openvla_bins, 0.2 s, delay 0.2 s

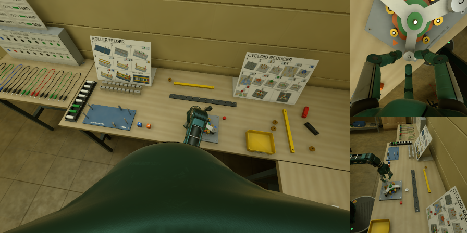R 105 52 900, 0 48 88, -3 88 -48, 32, tips 0 -25 152, 21 12 152, -21 12 152. Base. Camera 902, 0 -48 -88

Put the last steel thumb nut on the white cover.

106 114 136 129 103 82 70 128 126 128 130 129 128 125 129 129 128 128 128
